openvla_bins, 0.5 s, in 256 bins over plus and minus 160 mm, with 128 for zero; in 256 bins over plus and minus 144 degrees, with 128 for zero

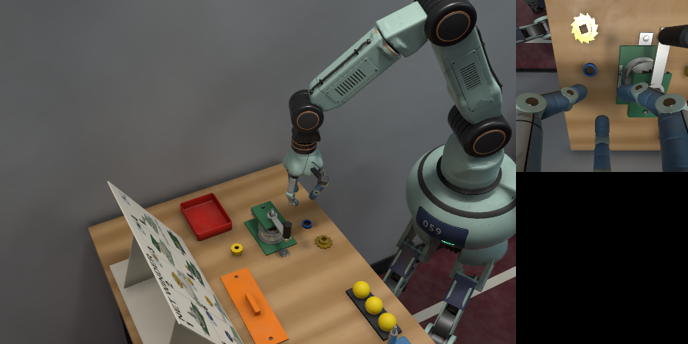R 108 56 1466, 0 76 64, -100 -3 4, 39, tips 0 -27 147, 23 14 146, -24 14 146. Base. Camera 1118, 0 -76 -65

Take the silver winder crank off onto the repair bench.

73 155 123 128 128 128 71 128 128 128 128 128 128 128 128 128 128 128 128
